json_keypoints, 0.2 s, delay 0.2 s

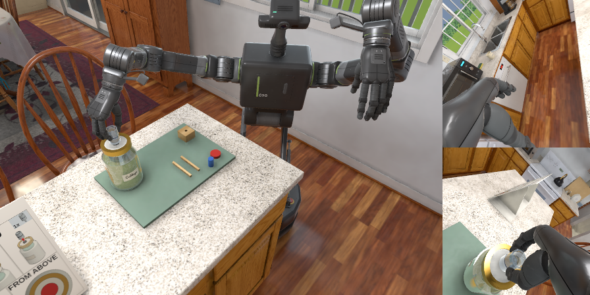R 574 -505 228, 0 0 -100, 91 -41 0, 25, tips 15 26 124, 24 66 125, 7 66 125, -10 43 56, -22 42 51. L 542 188 378, 0 0 -100, -100 0 0, 96, tips 15 12 123, 21 -106 124, 4 -106 125, -13 -107 122, -28 -104 102. Base. Camera 1245 -86 832, -73 -9 -68, -12 99 0
{"right": {"points": [573.4, -505.0, 348.0, 553.2, -496.2, 227.9, 594.6, -514.7, 228.2], "thumb": [14.7, 25.5, 124.0], "index": [23.9, 65.6, 125.2], "middle": [6.6, 66.2, 125.1], "ring": [-10.1, 43.3, 55.8], "little": [-21.9, 41.6, 51.1]}, "left": {"points": [542.4, 187.9, 497.5, 484.2, 188.0, 377.7, 600.2, 188.1, 377.4], "thumb": [15.1, 12.0, 123.1], "index": [21.1, -105.6, 124.2], "middle": [4.0, -106.2, 125.3], "ring": [-12.5, -106.9, 121.5], "little": [-28.1, -104.4, 102.2]}, "base": [0.0, 0.0, 0.000]}

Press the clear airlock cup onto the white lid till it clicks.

{"right": {"points": [574.4, -505.4, 348.4, 552.1, -495.0, 228.5, 596.7, -514.5, 228.4], "thumb": [14.7, 24.5, 124.1], "index": [24.1, 68.2, 125.3], "middle": [7.1, 68.6, 125.4], "ring": [-10.2, 43.6, 55.6], "little": [-21.2, 40.8, 51.7]}, "left": {"points": [542.9, 188.2, 497.3, 484.6, 188.1, 377.5, 600.6, 188.2, 377.2]}}
